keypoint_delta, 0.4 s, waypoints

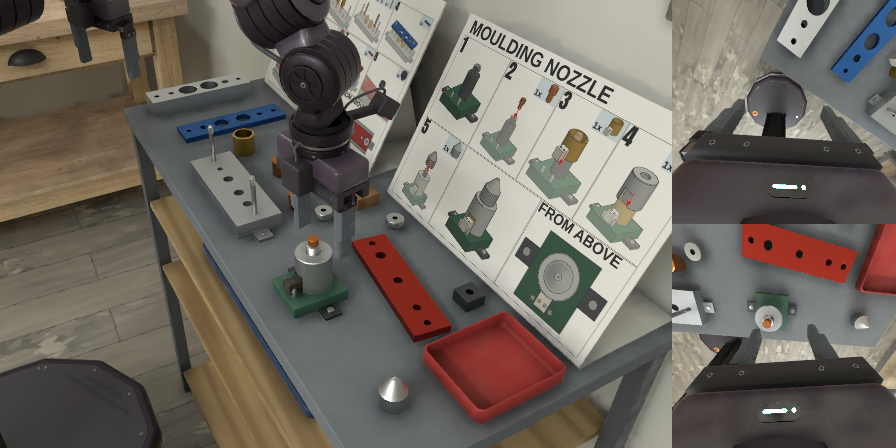R -12 488 628, 0 100 1, 64 0 -77, 66. L -397 482 1102, 0 100 0, 85 0 -53, 110. Base. Camera 611, 1 60 80, 100 -1 0

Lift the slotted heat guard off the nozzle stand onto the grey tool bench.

R488500523512501507489501491 L500500500500499500500500500 B500500500
